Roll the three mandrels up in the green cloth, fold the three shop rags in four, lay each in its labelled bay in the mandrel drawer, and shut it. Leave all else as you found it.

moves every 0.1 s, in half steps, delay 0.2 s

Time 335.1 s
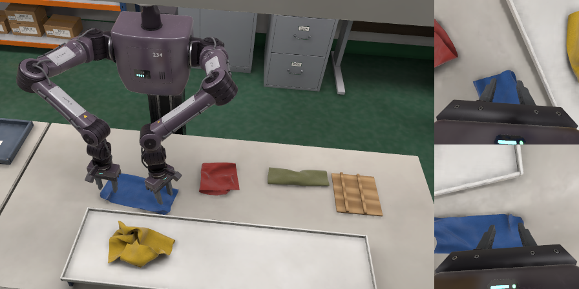C546 R405815491499600499403500522050e353709530 L458813483512598485431497427044e507701511

R526504497508500499505 L486502525494528497504e496510496
R526504497506500499500 L486500525493528495500e494510497
R526506495504500498500 L487500527493530495505
R522508498504500498500 L487500527493530495500
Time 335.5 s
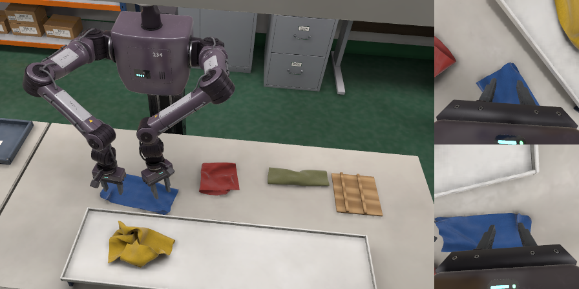C546 R411816489501600504403500522050e359711527 L455814488511597478417497445044e505702511

R522508500504500500497 L486500525493528495506
R524508500 L486500525493528495500
R524508500502500500500 L484500524494530497500
R522510500 L482504524492530497500
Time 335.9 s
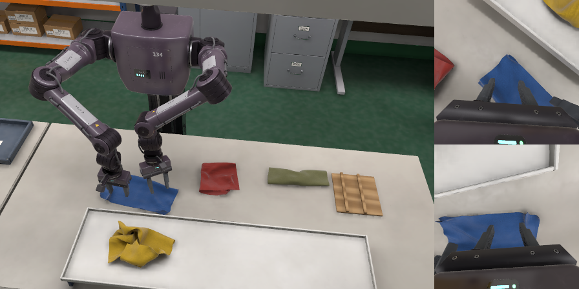C546 R416818489501600507403500522054e364713524 L452814493510595470406499465051e501700511

R524510502504500500500 L482506524491528495500
R524508500 L477510528492528497500
R524510498502500498500 L469514529492530499504
R522512498502500498500 L465518530492530501500e464508502
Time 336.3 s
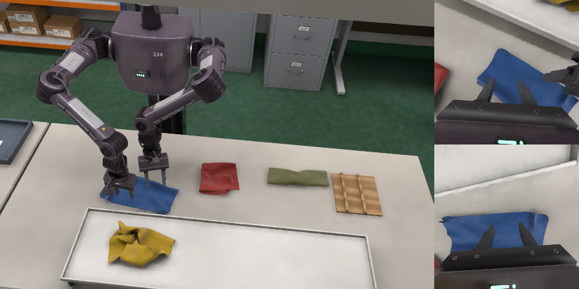C546 R421820488502599510403499522052e369715523 L448815498506593464401500484051e496701511

R522510500504500500500 L463520528492528501500
R522510500 L464520526490528501500
R522510500502500500500 L466520525490528501500
R520508502 L472516523494524501500
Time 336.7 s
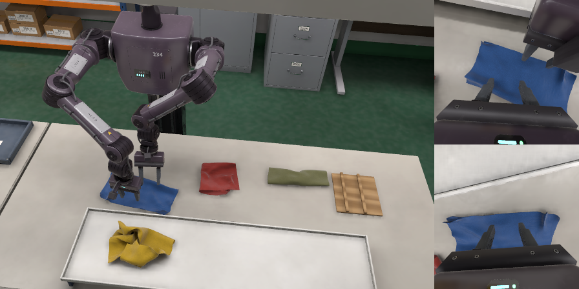C546 R426823487502599512403500522052e375718521 L439820504496590457400500510055e488703512

R514504503502502500500 L481510516496516500500
R508508501 L489512509
R502514502 L496516504498502500503e508526495
R498522502e510512499 L500522502e519540490
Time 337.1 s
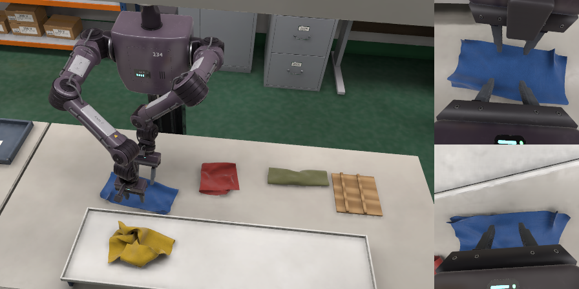C546 R429824487503599514403499523052e378720521 L435823507490589455403500522055e483706512

R498526500 L500526502e523548490
R500522500 L502524502e518538494
R500518504 L502516504500500500494e516528496
L500506502e510514497
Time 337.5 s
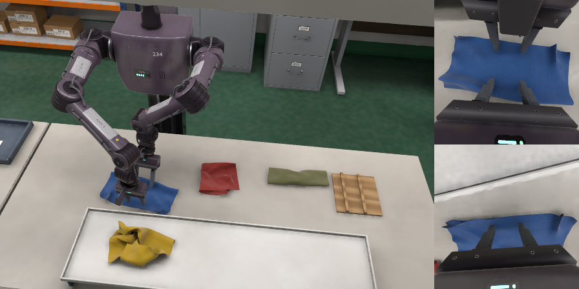C546 R429830487503599514403499523052e380723521 L434829507490588454403500523058e487715510

hold
hold
hold
hold
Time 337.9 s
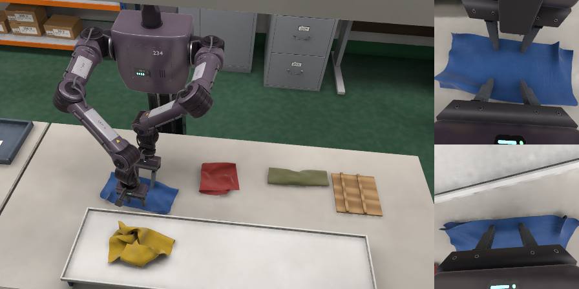C546 R429830487503599513403500523052e380723521 L434829508489588454403500523052e488716510

hold
R498508504500498500494 L502506500502500500494
hold
R498508504502500500500 L502506502
hold
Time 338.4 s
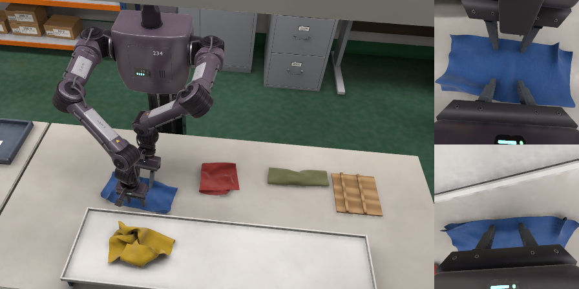C546 R429830487503599513403500523051e380723521 L434829508489588454403500523046e488716510

hold
hold
R498508504500500500495 L502506502500500500494
hold
hold
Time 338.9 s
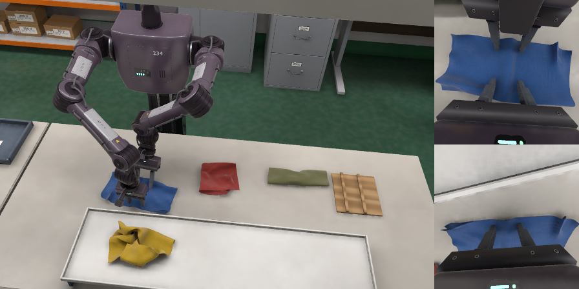C546 R429830487503599513403500523042e380723521 L434829508489588454403500523046e488716510

hold
hold
hold
R498508504502500500494 L502506502502500498495
hold
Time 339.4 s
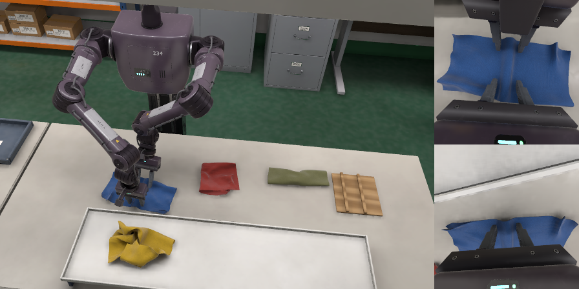C546 R429830487503599513403500523042e380723521 L434829508489588454403500523041e488716510

R498508504500500500494
hold
hold
hold
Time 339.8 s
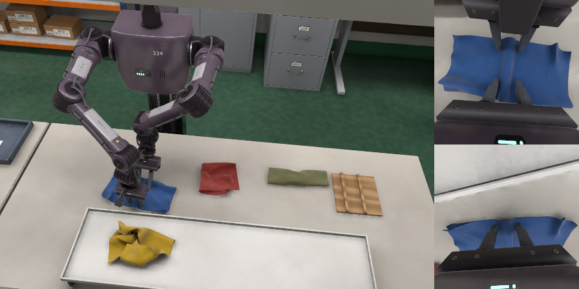C546 R429830487503599513403500523036e380723521 L434829508489588454403500523036e488716510

R498508504502500500494 L502506502502500500494
hold
hold
hold
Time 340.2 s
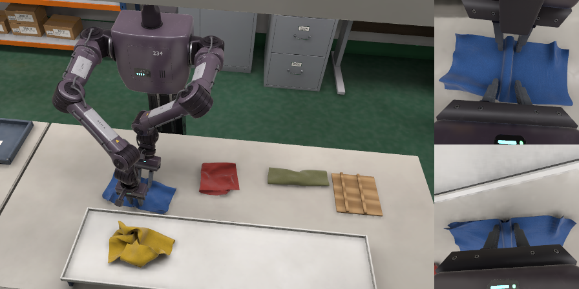C546 R429830487503599513403500523031e380723521 L434829508489588454403500523036e488716510

hold
hold
R498508504500500502494 L500506502500500500494
hold
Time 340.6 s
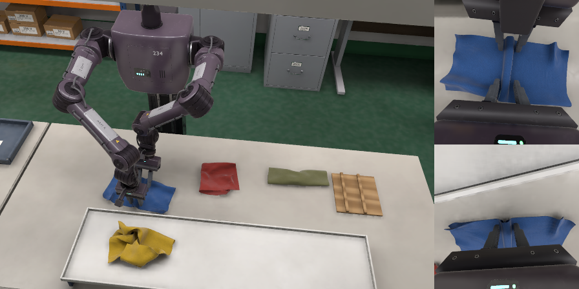C546 R429830487503599513403500523031e380723521 L434829507489588454403500523030e488716510

L502506502
hold
hold
hold
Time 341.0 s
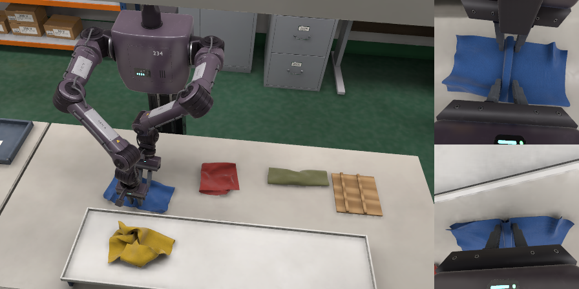C546 R429830487503599513403500523025e380723521 L434829507489588454403500523025e488716510

R498508504502500500494 L502506502502500500494
hold
hold
hold
hold
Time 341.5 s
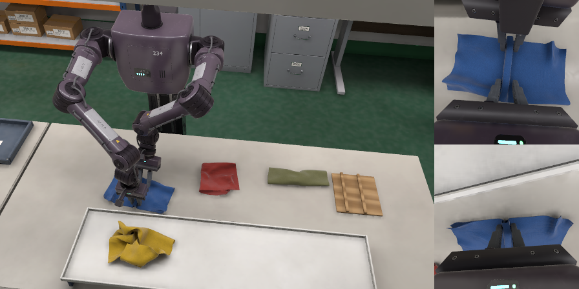C546 R429830487503599513403500523020e380723521 L434829507489588454403499523025e489716510

hold
R498508504500500500494 L500506502500500498493
hold
L500506502502500500500
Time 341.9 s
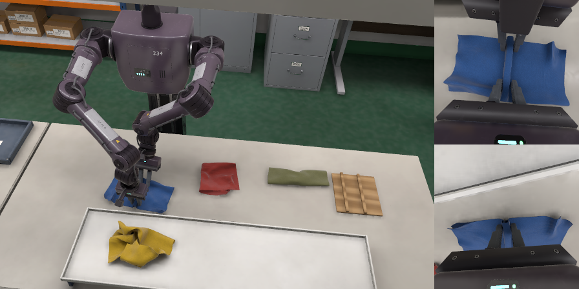C546 R429830487503599513403500523020e380723521 L434829507489588454403500523015e488716510

hold
hold
hold
R498508504500500500494 L500506502500500500495
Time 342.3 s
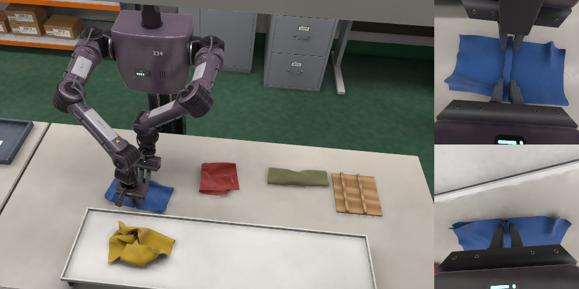C546 R429830487503599513403500523015e380723521 L434829507489588454403500523014e488716510

hold
L500506502502500500495
hold
R498508504502500502494 L500506502502500500494
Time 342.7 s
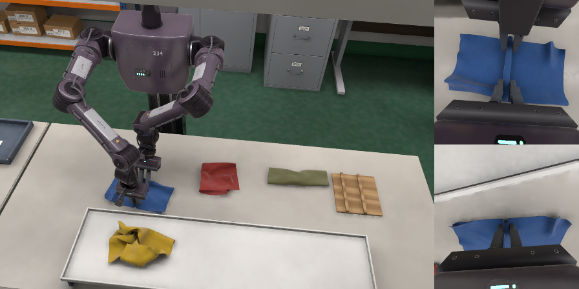C546 R429830487503599513403500523013e380723521 L434829507489588454403500523013e488716510

hold
hold
hold
L500506504500498500495
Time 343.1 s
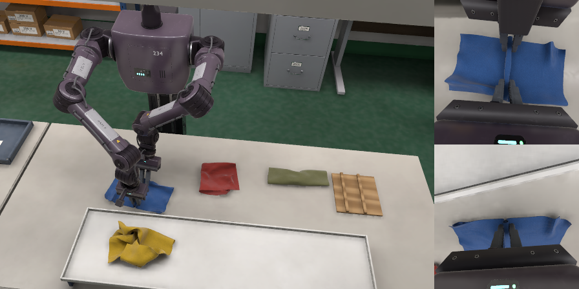C546 R430830487503599513403500523012e380723521 L434829507489588454403500523011e489716510

hold
L500506504502500500500
hold
hold
hold
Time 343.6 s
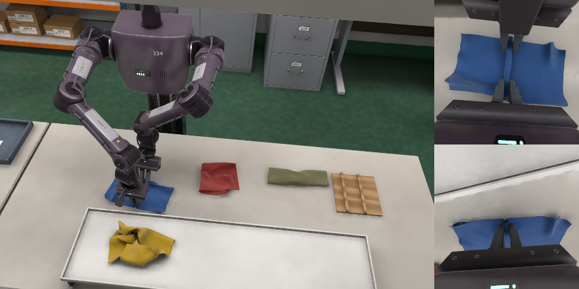C546 R430830487503599513403500523012e380723521 L434829507489588454403500523011e488716510

R496506504500500500509 L500504504502500500509
L500502504
R496502502 L498500504502500500497
R496500502 L499500506
hold
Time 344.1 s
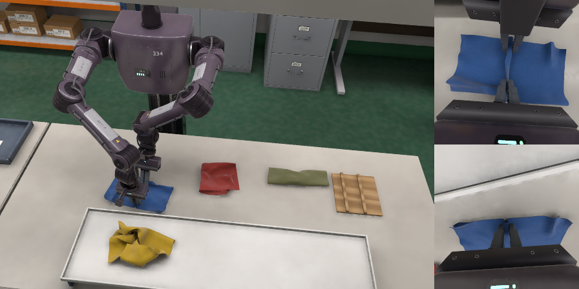C546 R429830487503599513403500523012e380723521 L434829507489588454403500522006e489716510

R498500500500500500509 L501498506500500500497
hold
R498502500 L501500506500500500497
hold
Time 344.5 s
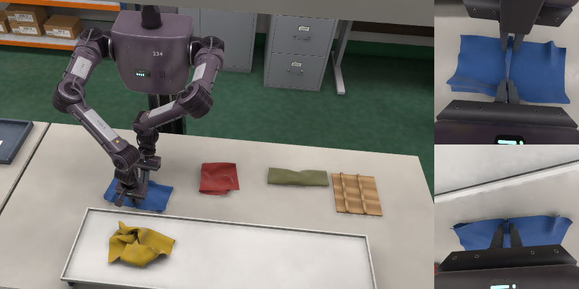C546 R429830487503599514403500523014e380723521 L434829508489588454403500522003e488716510

hold
R496502498 L501500506502500500509
L501500506502500500497
hold
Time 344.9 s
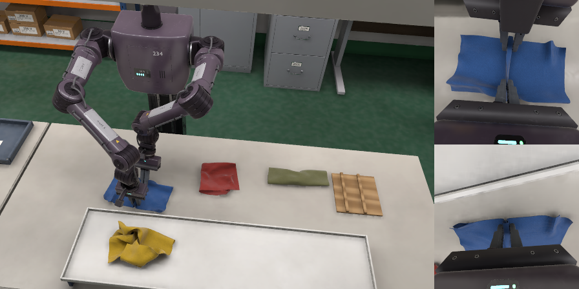C546 R429830487503599514403500523014e380723521 L434829508489588454403500522003e488716510

hold
L500500504500500500497
L500500504
hold
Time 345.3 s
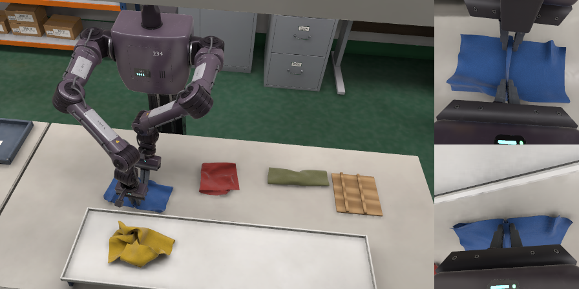C546 R429830487503599514403500523013e380723521 L434829508489588454403500522003e488716510

hold
hold
L500500504502500500509
hold
hold
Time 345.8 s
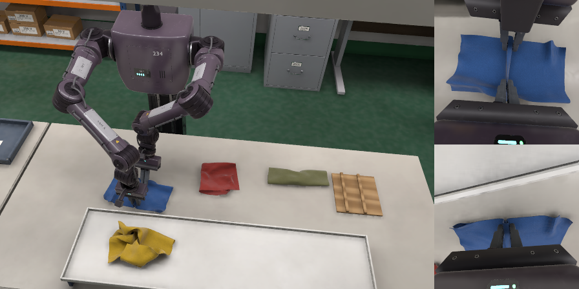C546 R429830487503599514403500523013e380723521 L434829508489588454403500523004e488716510

L500500504502500500490
hold
hold
hold
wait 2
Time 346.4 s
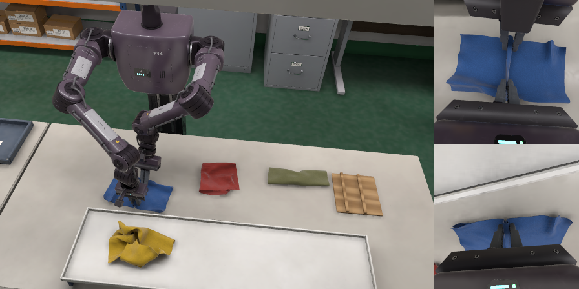C546 R429830487503599514403500523013e380723521 L434829508489588454403500523003e488716510

hold
R498500498
hold
hold
R498500496
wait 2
R498500496
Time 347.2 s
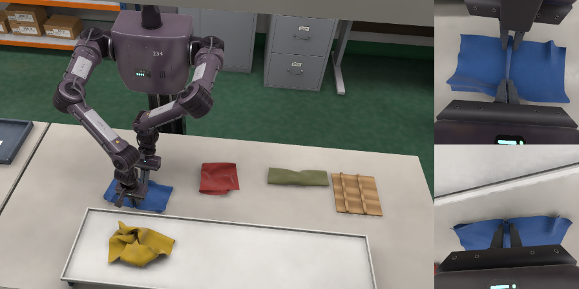C546 R429830486503599514403500523013e380723521 L434829508489588454403500523003e488716510

hold
R498500496
hold
hold
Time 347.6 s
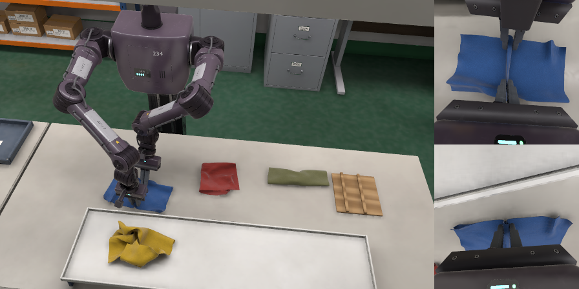C546 R429830486503599514403500523013e380723521 L434829508489588454403500523003e488716510

R498500498
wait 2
R498500498498500498500
R498500498497500494500
R498500496497500492500
R498500496497500492500
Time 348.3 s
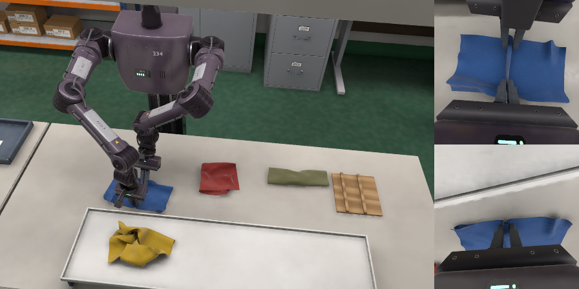C546 R429830486506599513403503523013e379723521 L434829508489588454403500523003e488716510

R500500496497500494500
R498500496497502494500
R498500498497500492500
R498500498497500492497
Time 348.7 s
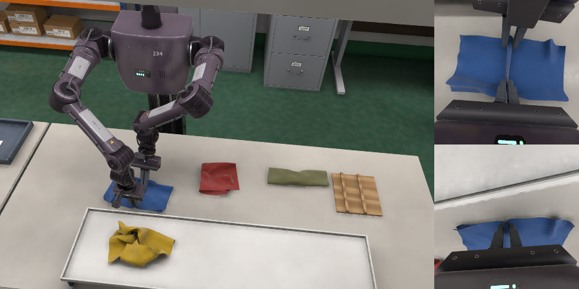C546 R429830485511599512403508523013e375723521 L434829508489588454403500522003e488716510

R498500496497500492509
R498500496497500492500
hold
R498502498498500498497
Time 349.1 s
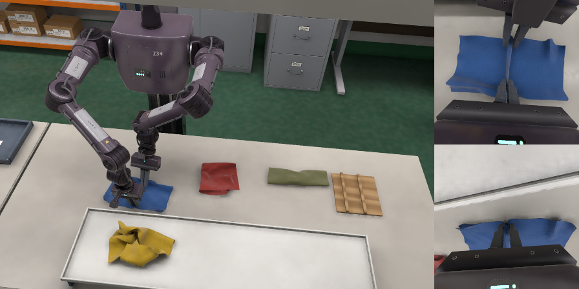C546 R429830485516598511403513523011e371723522 L434829508489588454403500522003e488716510

hold
hold
R498502498498500500509
hold
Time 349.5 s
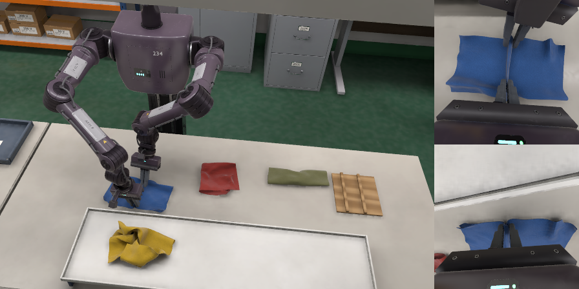C546 R429830485517598511404514522009e371723522 L434829508489588454403500522003e488716510

R498502500498500500497
hold
R498502500500502502497
hold
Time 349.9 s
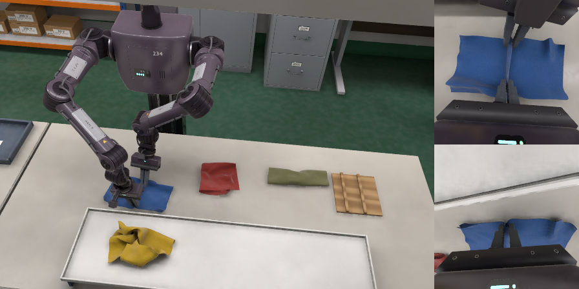C546 R429830485517598511404514522011e370723523 L434829508489588454403500522003e488716510

hold
R498502500498500500497
R498502500498500500497
hold
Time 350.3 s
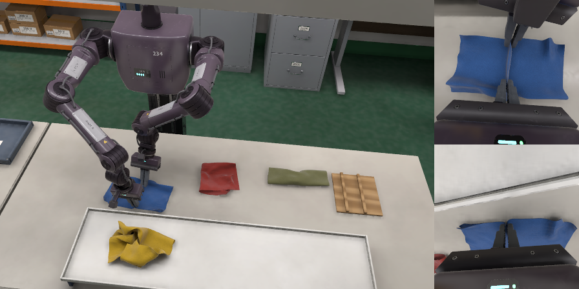C546 R429830485517598511404514523005e371723522 L434829508489588454403500522003e488716510

hold
hold
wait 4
R498492500500500502500 L503492506500500498500
R498482500500500504500 L503480506500500496500
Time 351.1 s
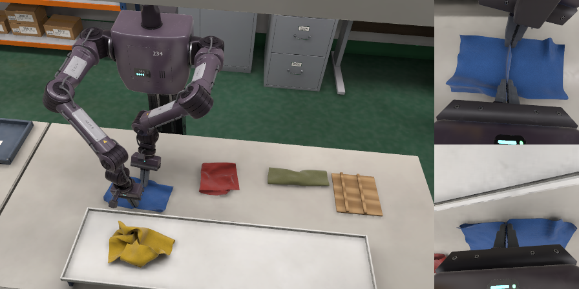C546 R429830485517598511404514523004e371723523 L434829508489588454403500522003e488716510

R502470500500500504500 L502468504500500496500
R502460500501500506500 L502460504499500494500
R502456500501500506500 L502454504499500494500
R502454500499500506500 L502454504499500494500
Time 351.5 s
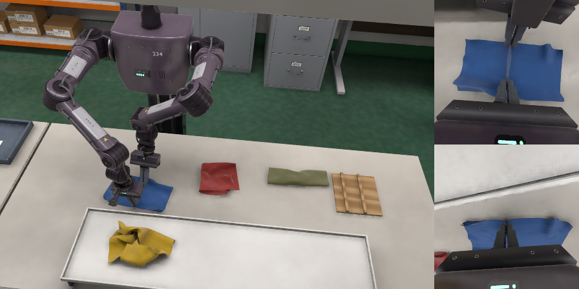C546 R429823485513598512403510523004e372720522 L435822508492588453403504523003e488713510

R500462500499500506500 L502464504499500494500
R500472500500500504500 L500474504e492480505
R500484500 L500486504
hold
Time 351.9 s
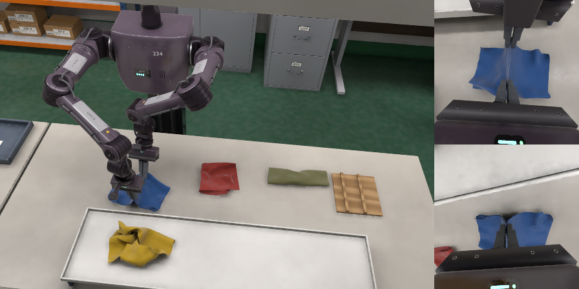C546 R429817485510599512403507523004e372716522 L435815508495588453403507523003e487707511

hold
hold
R502484500 L502486504500498498500
R504468500498498498500 L504472504
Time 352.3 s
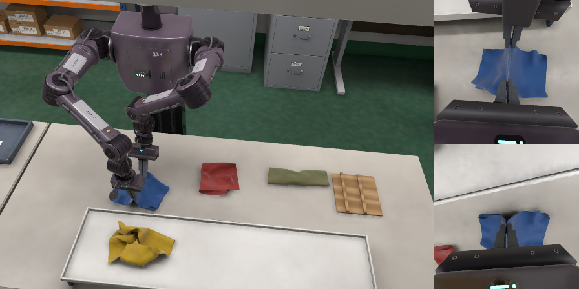C546 R429816485510599513403507523004e372716522 L435815508495588453403507523003e487707511

R506450499498498496500 L507456505500498496500
R508438499498498496500e494464505 L507444505499498494500
R510436499498498496500 L507442505499498494500e493444515
R512438499498498496500 L509444505499496494500e486424525
